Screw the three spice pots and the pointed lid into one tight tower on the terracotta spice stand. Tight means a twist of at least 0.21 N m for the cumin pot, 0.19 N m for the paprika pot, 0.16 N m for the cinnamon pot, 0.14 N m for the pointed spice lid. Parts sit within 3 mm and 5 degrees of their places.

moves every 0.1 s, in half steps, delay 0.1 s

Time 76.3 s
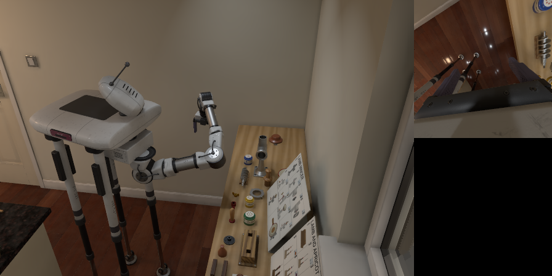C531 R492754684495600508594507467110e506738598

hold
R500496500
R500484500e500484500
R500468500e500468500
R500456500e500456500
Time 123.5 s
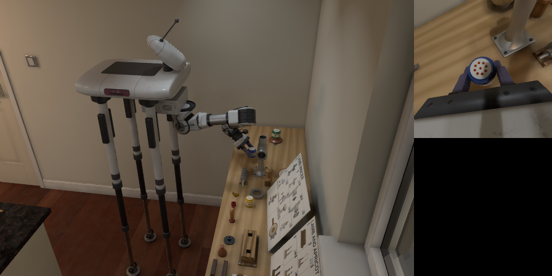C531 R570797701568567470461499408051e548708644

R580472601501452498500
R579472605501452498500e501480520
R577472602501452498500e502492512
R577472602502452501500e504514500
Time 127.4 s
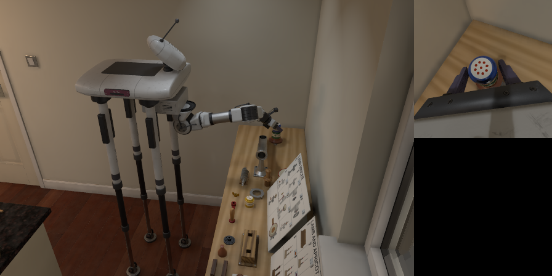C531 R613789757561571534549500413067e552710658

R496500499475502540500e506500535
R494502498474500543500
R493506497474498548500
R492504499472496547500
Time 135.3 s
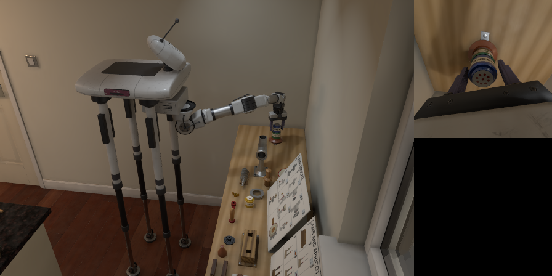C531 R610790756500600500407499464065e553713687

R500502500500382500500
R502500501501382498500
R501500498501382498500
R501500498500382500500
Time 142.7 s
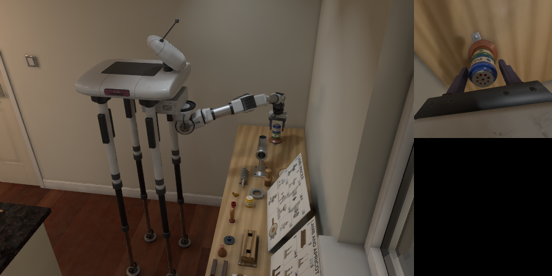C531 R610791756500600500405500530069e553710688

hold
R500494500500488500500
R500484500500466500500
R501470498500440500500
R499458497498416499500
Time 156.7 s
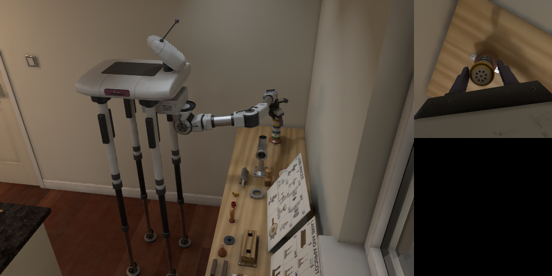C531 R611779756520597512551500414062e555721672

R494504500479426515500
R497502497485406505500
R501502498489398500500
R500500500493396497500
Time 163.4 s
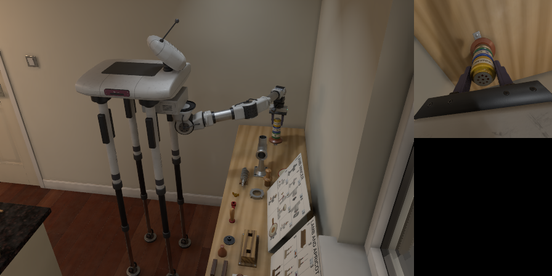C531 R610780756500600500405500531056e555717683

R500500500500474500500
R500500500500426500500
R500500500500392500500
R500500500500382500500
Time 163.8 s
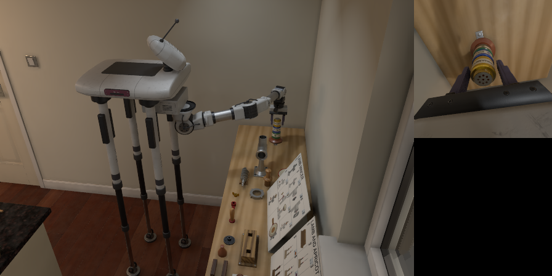C531 R610780756500600501400500506059e555718683

R500500500501380498500
R500500500501380498500
R500500500501380498500
R500500500501380498500
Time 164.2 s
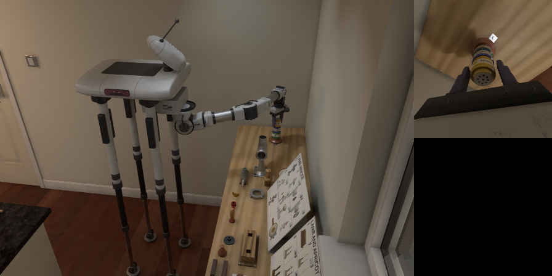C531 R610780756499600500432500427059e555719683

R500500500501382498500
R500500500501382498500
R500500500499380497500
R500500500498380499500
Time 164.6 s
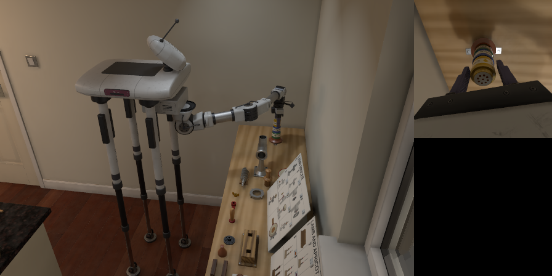C531 R610780756500600501513501401059e555721682

R500500500500380500500
R500500500501380498500
R500500500501380498500
R500500500500380500500
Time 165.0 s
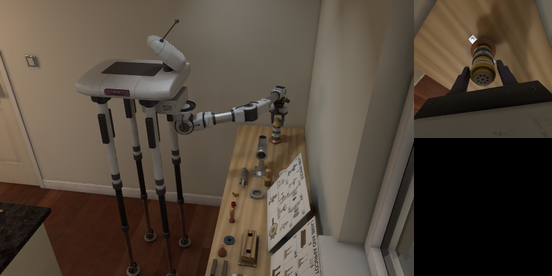C531 R609780756500600500591500458059e555722682

R500500500500380500500
R500500500500380500500
R500500500501382498500
R500500500501382498500
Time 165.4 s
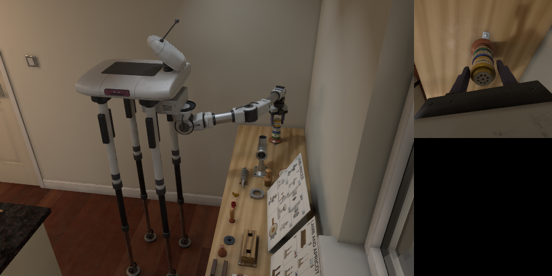C531 R609780756499600500594500534059e555723683

R501500498500380500500
R500500500500380500500
R500500500501380498500
R500500500501380498500
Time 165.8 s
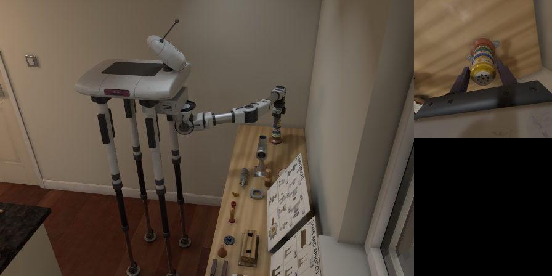C531 R609780756499600500523500597059e555724682

R500500500500380500500
R500500500498380499500
R500500500501408498500
R500500500500454500500
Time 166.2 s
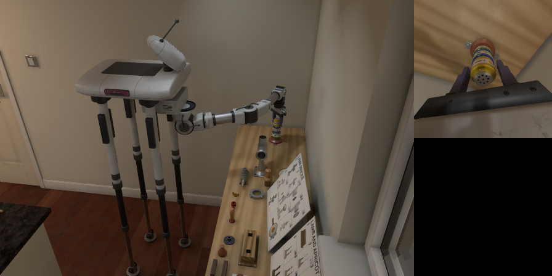C531 R609780756500600500440500580059e555724682

R500500500500488500500
hold
hold
R502500501500500500483
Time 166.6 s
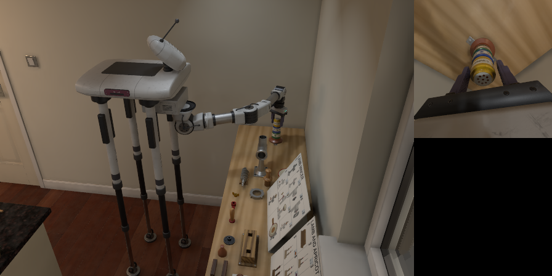C531 R609780756499600500432499573059e555724682

hold
R500500500
hold
hold
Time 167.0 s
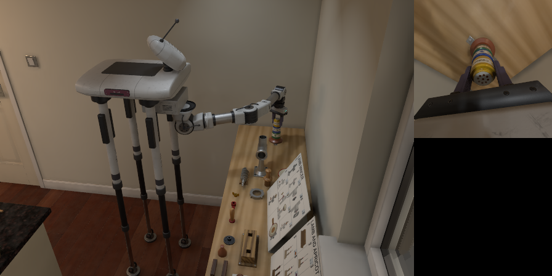C531 R610780756500600500432499573046e555724683

hold
R500500500500524500495
R500500500500568500500
R500500500499600502500
R500500500499608502500
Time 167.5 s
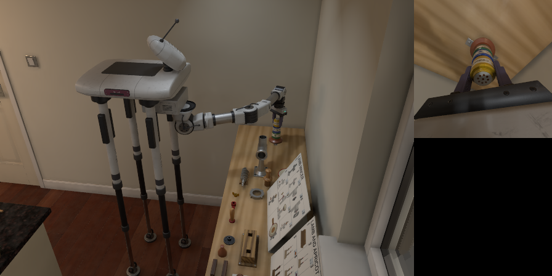C531 R610780756500600500459500591046e555724683

R498500499499608502500
R498500499500610500500
R498500499499610502500e500506500
R500500500501610503500
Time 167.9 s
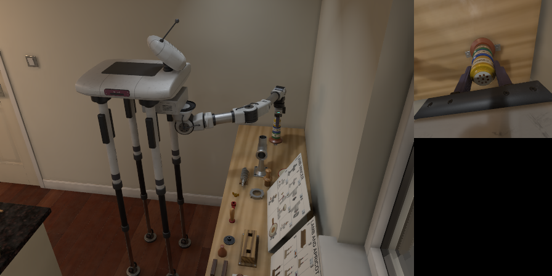C531 R610781756500600500537500593046e555724682

R500500500501610503500
R499500502501610503500
R499500502499610502500
R499500502500610500500
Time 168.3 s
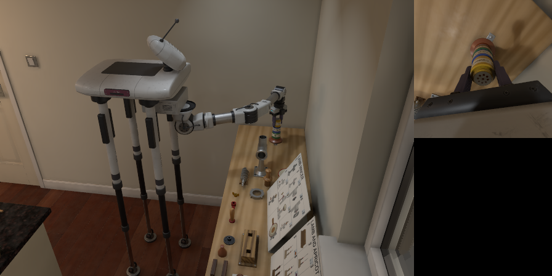C531 R610781756500600500589500546046e555724682

R499500502502610501500
R500500500501610503500
R499500502501608503500
R499500502501608503500
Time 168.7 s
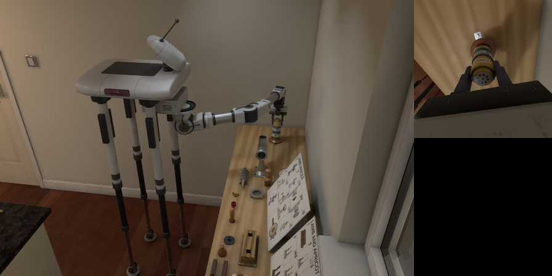C531 R609781756500600500590500457046e555723682

R499500502501610503500
R502500501502610501500
R502500501502610501500
R502500501502610501500
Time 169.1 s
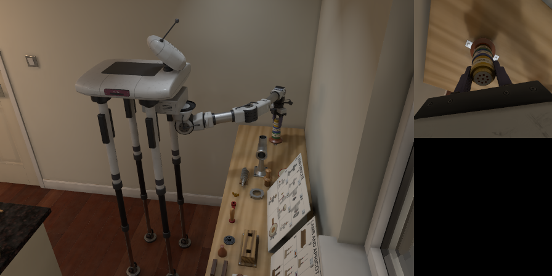C531 R609781756500600499531499405046e555722683

R502500501502610501500
R502500501502610501500
R502500501502610501500
R502500501502610501500
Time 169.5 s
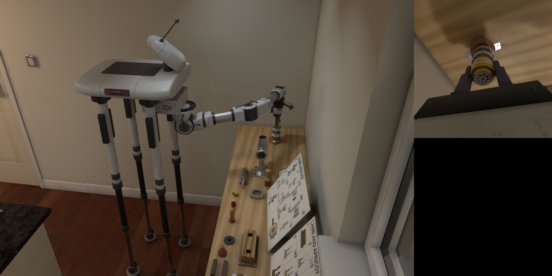C531 R609781756500600499452499412046e555721683

R500500500502610501500
R500500500502610501500
R500500500502602501500
R500500500502590501500
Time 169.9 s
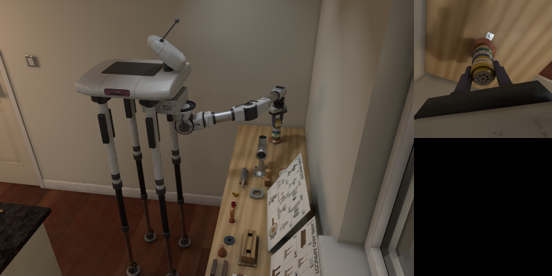C531 R609781756500600500407499464046e555720683

R500500500500572500500
R500500500500554500500
R500500500499536502500
R500502500500520500500
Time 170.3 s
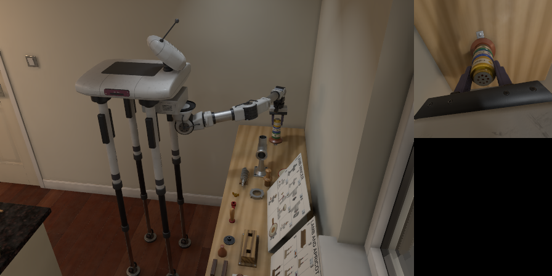C531 R610781756500600500402500519047e555719683

hold
hold
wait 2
R500502500500500500517
hold
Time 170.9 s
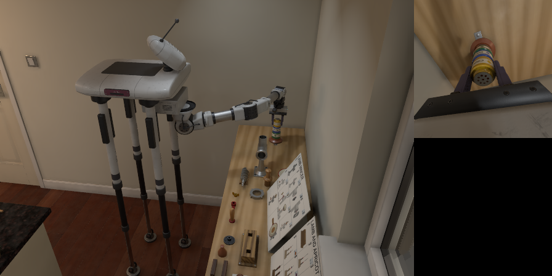C531 R609781756500600500403500524046e555719683

hold
hold
hold
R500498500
R500492500500488500500
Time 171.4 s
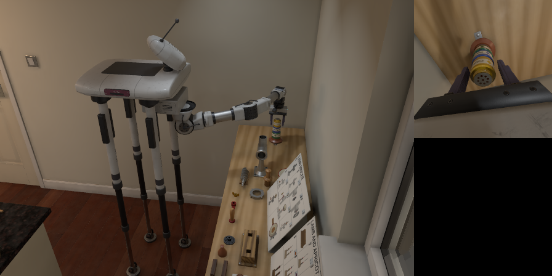C531 R609781756500600500403500524063e555719683

R500484500500466500500
R500472500500440500500
R499460497501416498500
R493446480501408496500
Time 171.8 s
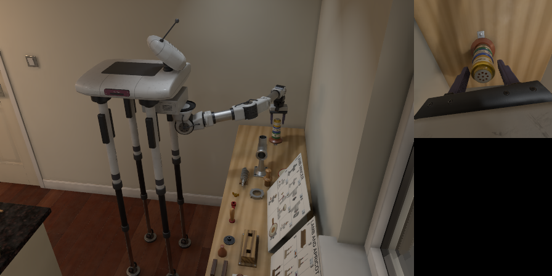C531 R609778756500600500400500500063e555718683

R483432452500412494500
R472424426501434492505
R461426409501466492500
R458432401502490490503
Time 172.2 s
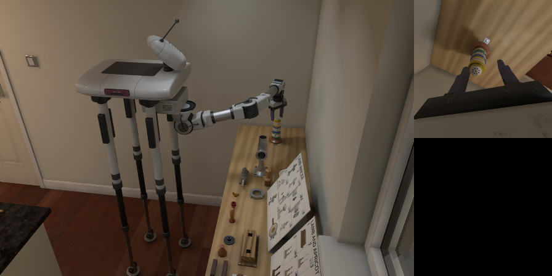C531 R605762744504600502420505440063e552707663

R457438399502502490500
R456442394501508492504
R455448391501510492500e443468389
R452456388500510489500e443496389
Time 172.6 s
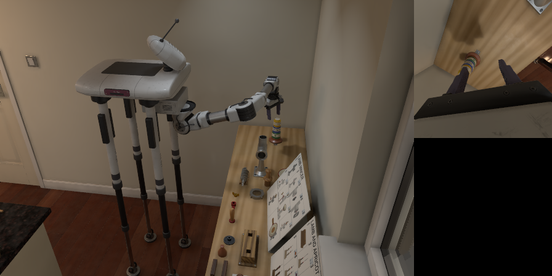C531 R597751725511599503421511440068e545700644

R452466384498510488500e440510392
R453474382496510490500e430506396
R453484382496510490500
R452492379496512490500
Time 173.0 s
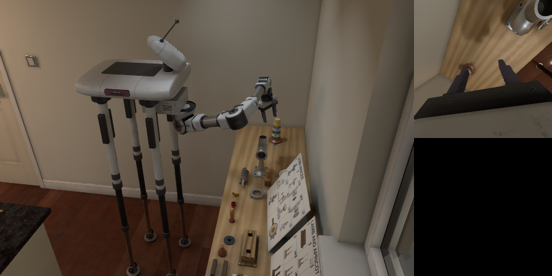C531 R587743701520598501418518445067e531700621

R450496377494512489505
R450500378493510491503
R450500378491510490500e395516430
R450502377491512490500e392524437
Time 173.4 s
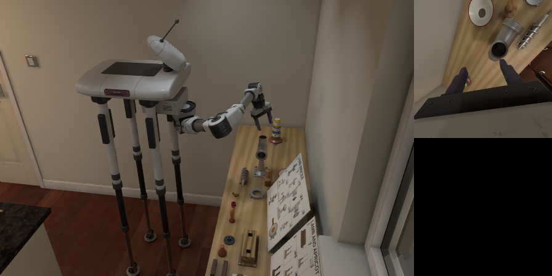C531 R575742672529595495416523450072e504701599

R450504377490512492500
R450508378488512493500
R449514380486512492500
R462514407490508494500
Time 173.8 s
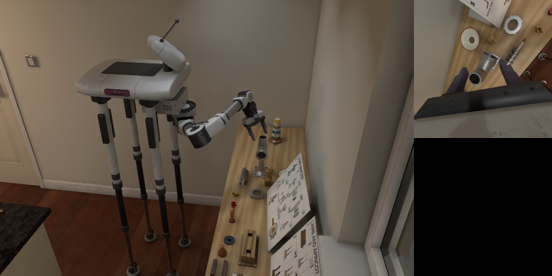C531 R564743646535592484414525455070e479707589

R482508454
hold
hold
hold
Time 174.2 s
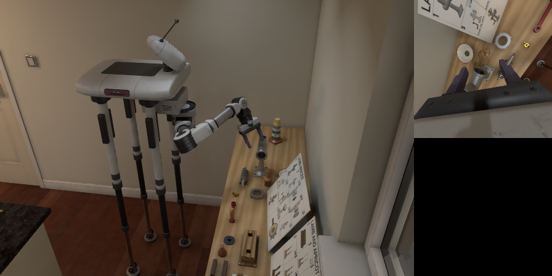C531 R561744637537591481414526456070e473708588

hold
R479512451494506498504
R460528402489510496500
R448536382485510494500
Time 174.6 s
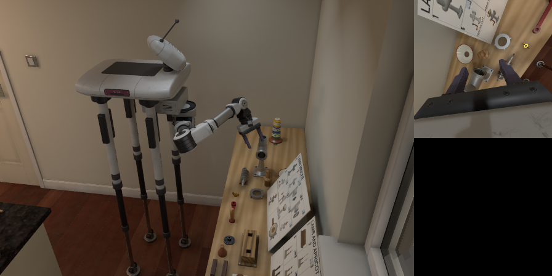C531 R558746630537590477413525458070e463712587

R449540385484510496500
R451542386484510498497
R451544386486512498500
R449542385486512498500
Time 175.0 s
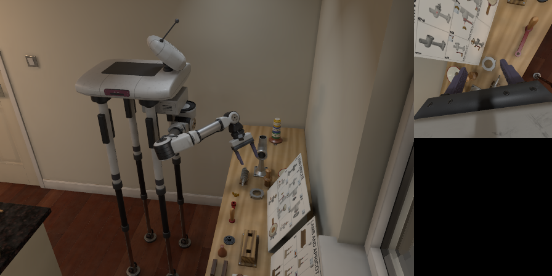C531 R549754608538586466411524461074e446718587

R449542385483512500500
R450542387482512501500
R450542387484512502500
R449542385483512504500
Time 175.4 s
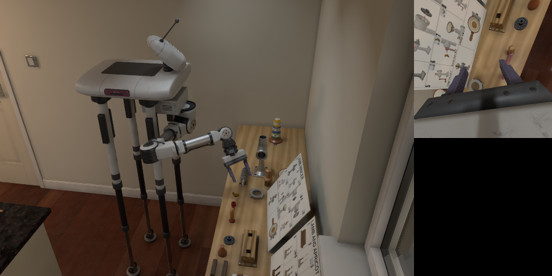C531 R538763583534582454408520466071e429726592

R447542384483512504500
R449542385483512506504
R449542387483514506500
R449542387484514507500e485512509
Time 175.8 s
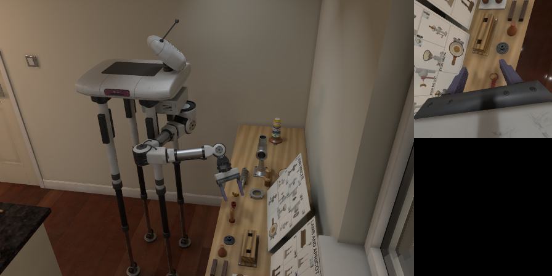C531 R525774555526576440404512473071e419732598

R449542387484514509500
R454540395485512509504
R459540408488510508500
R468536425491508507500
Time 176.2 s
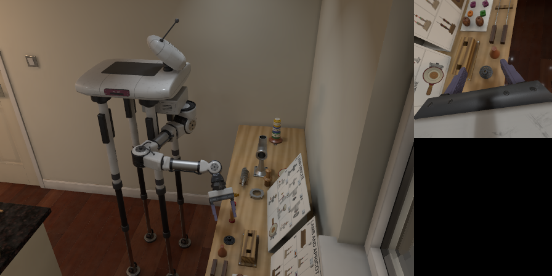C531 R515783532516570431402504482075e418736598

R478532442491508505500
R490528461
R497524480497502501503
R499514491
